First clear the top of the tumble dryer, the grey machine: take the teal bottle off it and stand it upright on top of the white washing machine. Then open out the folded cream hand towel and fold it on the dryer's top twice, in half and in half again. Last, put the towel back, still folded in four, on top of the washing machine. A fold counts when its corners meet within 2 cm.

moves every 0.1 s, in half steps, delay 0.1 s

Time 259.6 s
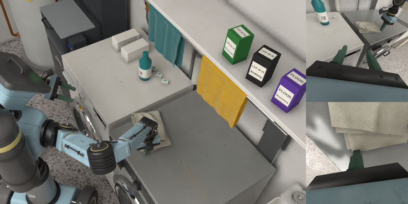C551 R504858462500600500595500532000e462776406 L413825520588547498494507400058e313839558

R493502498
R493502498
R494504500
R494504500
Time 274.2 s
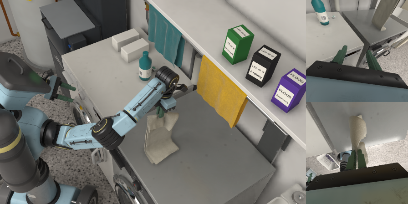C551 R516788465492600495554500416007e467764425 L413825520588547498494507400058e313839558

hold
hold
hold
hold
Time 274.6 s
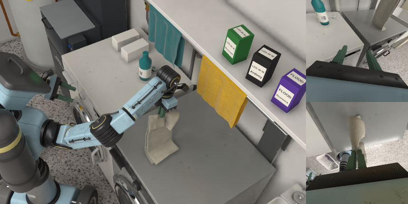C551 R517787465493600495554500416007e466762427 L413825520588547498494507400058e313839558

hold
hold
hold
hold
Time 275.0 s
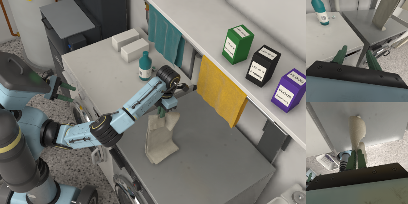C551 R517787465493600495554500416007e466762427 L413825520588547498494507400058e313839558

hold
R504488494503500497500
R508474486505500492500
R510464481507500489500
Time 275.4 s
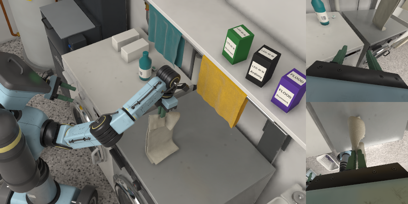C551 R517785464494600496554500416007e465762427 L413825520588547498494507400058e313839558

R512462481507500489500e487488500
R513466484505500490500e488488502
R510474488504500492500e492492503
R504486492502500495500e496496501
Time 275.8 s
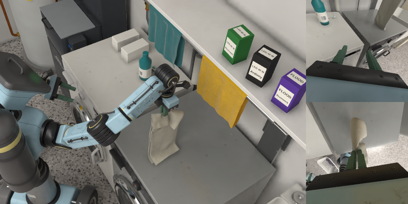C551 R520778460502600501554500416007e463760426 L413825520588547498494507400058e313839558

R501496497
hold
hold
hold
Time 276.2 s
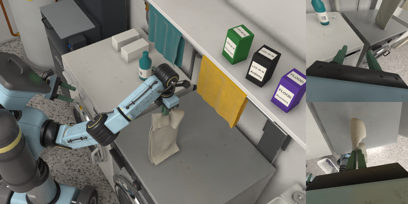C551 R520777459503600502554500416007e462760427 L413825520588547498494507400058e313839558

hold
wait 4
R500500500497500497500
R500500500491500493500
R500502500485498488500
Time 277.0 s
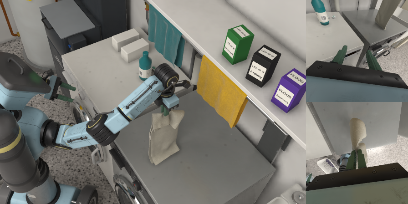C551 R520777459504600501554499416007e462760427 L413825520588547498494507400058e313839558

R500502500481498484500
R500504500478498480500
R500502500475498479500e484488497
R500502500473498480500e492496496
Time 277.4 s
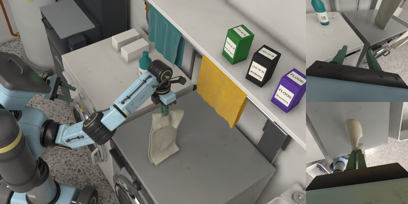C551 R520777459515598487554481418007e459757426 L413825520588547498494507400058e313839558

R500500500473498480500e498500494
R498500501475498479500e500502494
R498500501475498477500
R500500500473498478500e496498500
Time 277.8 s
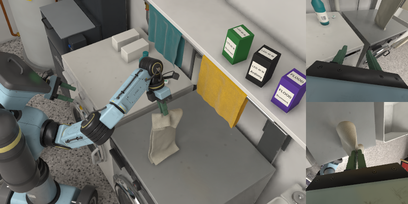C551 R520778459530590469550457425007e458757425 L413825520588547498494507400058e313839558

R500500500473498480500e503502501
R501500502473498480500
R499498503473498480500
R497498503475498479500e492490507
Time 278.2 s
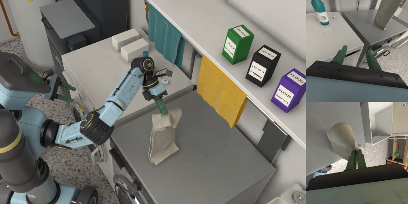C551 R520778459544576453543436436007e457756425 L413825520588547498494507400058e313839558

R498498501475498479500
R500498500476498481500e500498504
R499498503479498484500
R499500503485498488500e504502505
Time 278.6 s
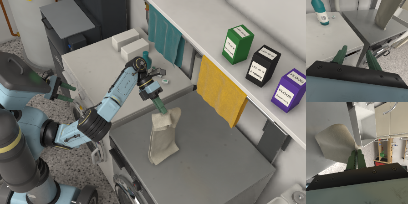C551 R520777460555558441532419451006e455754427 L413825520588547498494507400058e313839558

R498498501490500491500
R498498501494500496500
hold
R500500500
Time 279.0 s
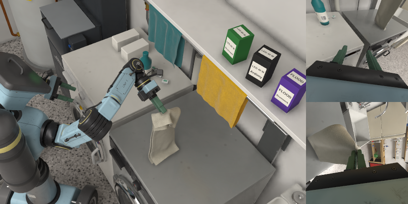C551 R520777460559550437527414458006e456754428 L413825520588547498494507400058e313839558

hold
hold
hold
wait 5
R496508506505500502500
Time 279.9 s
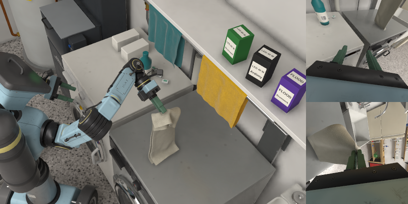C551 R520777460559550436527414458006e456754428 L413825520588547498494507400058e313839558

R492516514509502507500
R487526522516502513500
R481534528520504518500
R476540532525504521500
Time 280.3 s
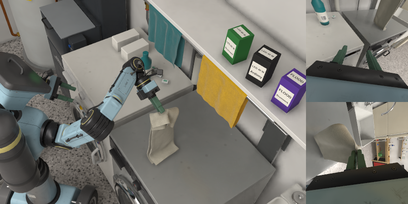C551 R518780463556557440531418452006e457755428 L413825520588547498494507400058e313839558

R475544537525504523500
R476544539527504522500
R474546539527504522500
R472548540527502522500
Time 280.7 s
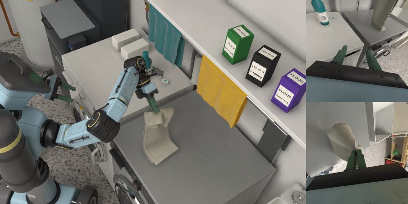C551 R512791472542577453542437435006e463759429 L413825520588547498494507400058e313839558

R471552543526502524500
R472556545526500524490
R469560548526498524500
R467564549526498524500e518520496
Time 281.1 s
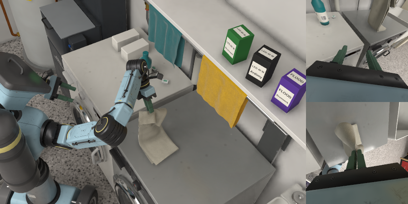C551 R506802481527591469551459425005e469765428 L413825520588547498494507400058e313839558

R467564549526498524500e513516495
R468564546526496524500e521530492
R473564542525494523500
R483564528520492520500
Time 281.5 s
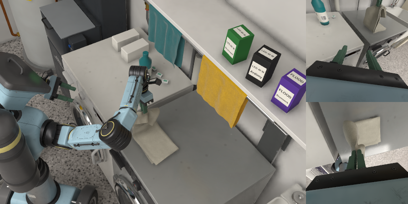C551 R499817492511599487558483420005e473770427 L413825520588547498494507400058e313839558

R492564512514490516500
R501564497510488511500
R505562492508488505500
R502558495506490504500e510532481
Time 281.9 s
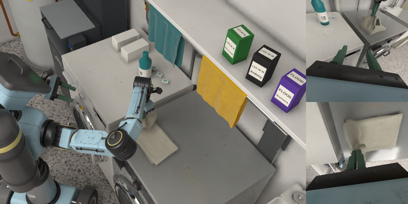C551 R498831494501600498565498424005e478780424 L413825520588547498494507400058e313839558

R498556501503492501500e512528491
R496556506
R493554509500498500500
R493548511
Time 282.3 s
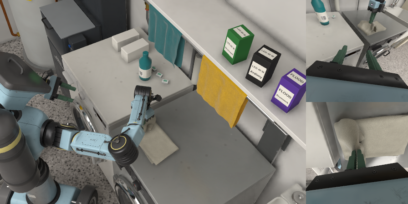C551 R498843494500600500569500427004e480786421 L413825520588547498494507400058e313839558

R493542511
R495538508
R494532507
R497518503501498502500
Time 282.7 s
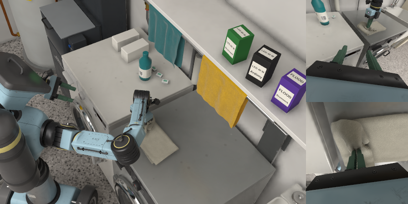C551 R496851496500600500569500427005e482788423 L413825520588547498494507400058e313839558

R499508503
hold
R498506501
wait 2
R497496503501504502500
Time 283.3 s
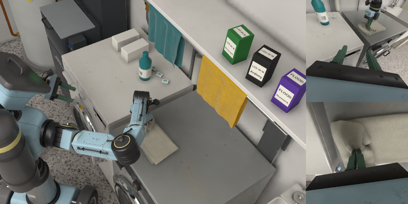C551 R496853497500600500569500428005e483788424 L413825520588547498494507400058e313839558

R497486503501506502500
R497482503501506502500
R497480503500506500500
R498486501
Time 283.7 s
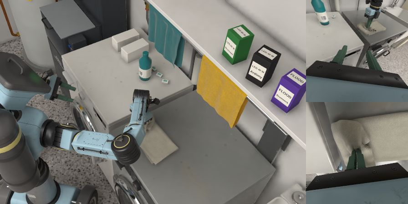C551 R496850497500600500567501425004e482788424 L413825520588547498494507400058e313839558

hold
hold
hold
R501500502501500502536
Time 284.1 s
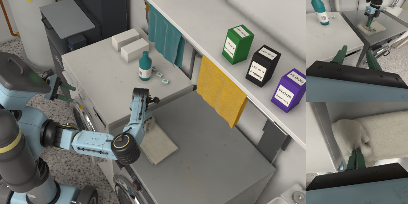C551 R495848497500600500565500424004e482788424 L413825520588547498494507400058e313839558

hold
R500500500500500500500
hold
hold
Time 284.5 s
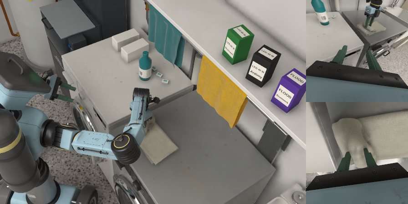C551 R495848497500600500565500424040e482788424 L413825520588547498494507400058e313839558

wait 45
R500490500500502500496
R502476499500504500500
R507466485500506500495
R514468458500510500500
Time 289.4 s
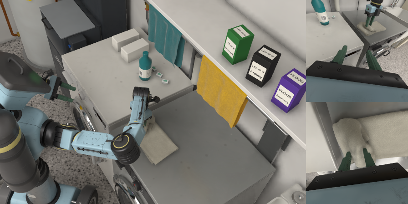C551 R496846497500600500564501424036e482787424 L413825520588547498494507400058e313839558

R520480433500510500495
R524496414500510500500
R524504410500510500497
R524506416498508501500
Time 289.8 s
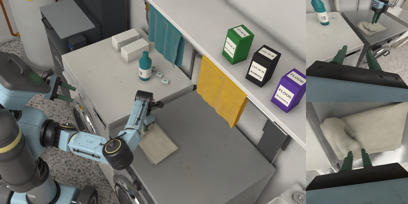C551 R500842484500600501559501419026e474783414 L413825520588547498494507400058e313839558

R520506433498506501500
R515504454500506500500
R509502471
hold
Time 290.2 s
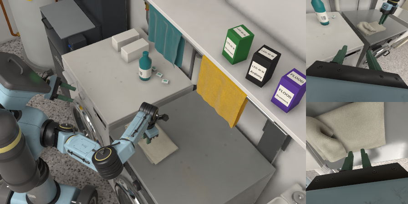C551 R504843469499600501554501416023e466783405 L413825520588547498494507400058e313839558

hold
hold
hold
R495514504
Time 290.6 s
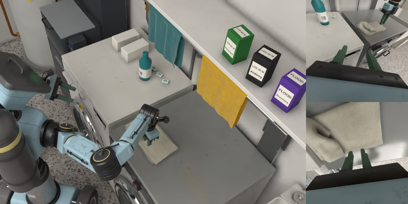C551 R504843468499600501554501416023e465783404 L413825520588547498494507400058e313839558

R492528507497500499500
R491544510
R491552510
R494546507
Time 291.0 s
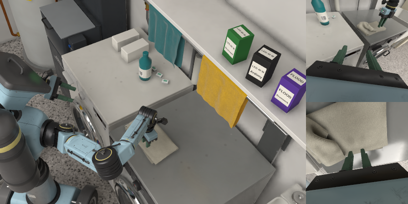C551 R502850470500600499554500416023e467783405 L413825520588547498494507400058e313839558

R498532501
R500516500
R500506500
R500500500500500500497
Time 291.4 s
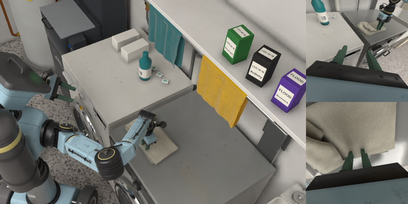C551 R502856470500600499554500416023e468785406 L413825520588547498494507400058e313839558

R500500500
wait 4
R500502500
R500504500
R500506500
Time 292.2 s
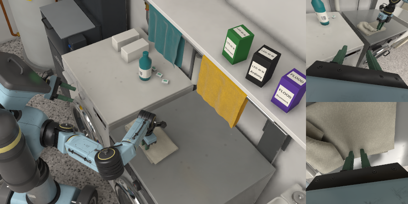C551 R502856470500600499554500416020e468785406 L413825520588547498494507400058e313839558

R500506500
R500506500
hold
hold
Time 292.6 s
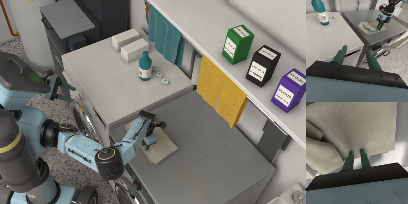C551 R502857470500600499554500416021e469785406 L413825520588547498494507400058e313839558

hold
R500506500
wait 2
R500504500500500500490
R500506500500500500490
R500506500500500500494
R500506500500500500494
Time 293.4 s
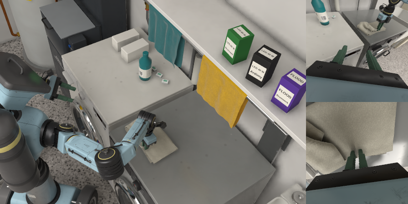C551 R502857470500600499554499416011e468785406 L413825520588547498494507400058e313839558

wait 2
R500504500
R500504500500500500490
R500506500
hold
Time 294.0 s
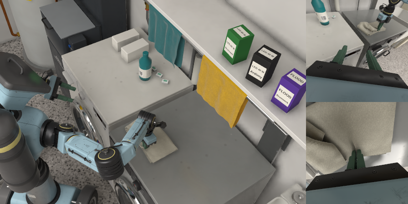C551 R502857470500600499554499416004e468785406 L413825520588547498494507400058e313839558

hold
hold
R498488501
R498476501501500502500
R497470499
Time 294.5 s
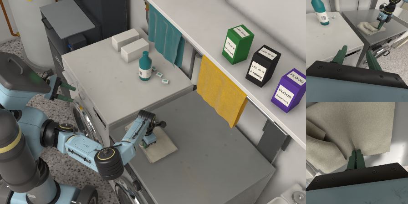C551 R502856470501600500554499416004e468784406 L413825520588547498494507400058e313839558

R497470499
R498480501
hold
hold
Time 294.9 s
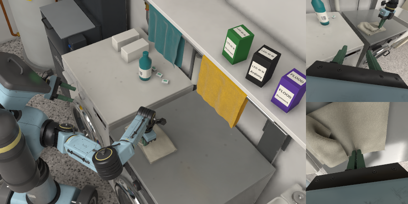C551 R501850470500600500554500416004e467783405 L413825520588547498494507400058e313839558

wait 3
R495506504
R493512509
R495518508
R498520505
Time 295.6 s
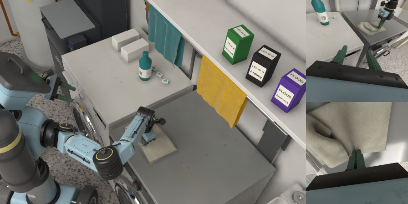C551 R501851471500600500554500416004e467783406 L413825520588547498494507400058e313839558

R497520503
R498518501
R500512500
hold
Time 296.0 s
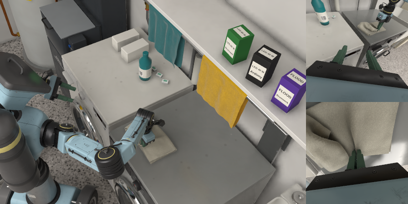C551 R500856472500600500554500416004e469784406 L413825520588547498494507400058e313839558

hold
R500500500500500500511
R500498500
hold
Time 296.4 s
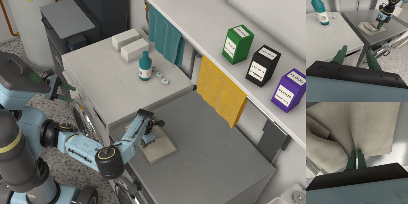C551 R500856472500600500554500416014e469784406 L413825520588547498494507400058e313839558

R500494500
R500484500500498500500
R503472501500494500507
R504460505502488499500
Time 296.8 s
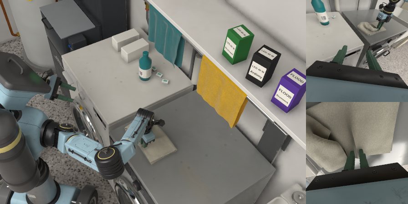C551 R500854472500600500555500416015e468784406 L413825520588547498494507400058e313839558

R506452511500482500508
R511456519500476500500
R513468529500474500505
R512480538500474500500
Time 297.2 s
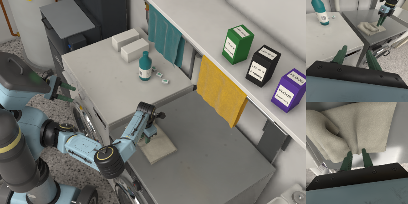C551 R502845474500600500565500424030e469784407 L413825520588547498494507400058e313839558

R510488543500478500500
R506494538500484500500
R504498528500490500500
R503500514
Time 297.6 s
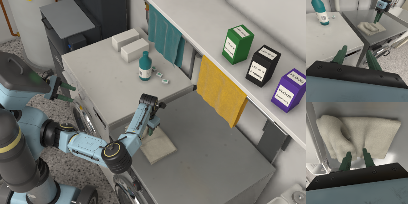C551 R504842483500600500576500435035e475786413 L413825520588547498494507400058e313839558

hold
R500500500
hold
R499500503500500500506
R497500510500504500500
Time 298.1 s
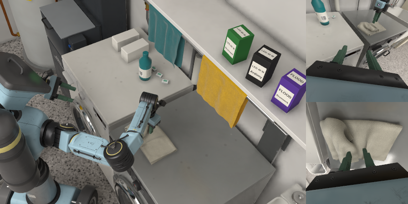C551 R504842484500600500578500437035e476786415 L413825520588547498494507400058e313839558

R494500517500512500515
R490498529500520500500
R487498539500524500508
R486502542500524500500
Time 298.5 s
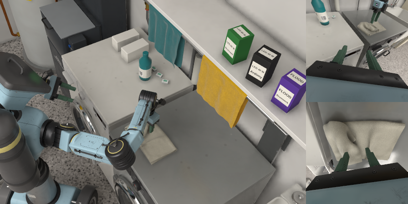C551 R503841488500600500572500431050e478786418 L413825520588547498494507400058e313839558

R488508536500522500500
R492522524500516500500
R496536512500508500500
R500540504
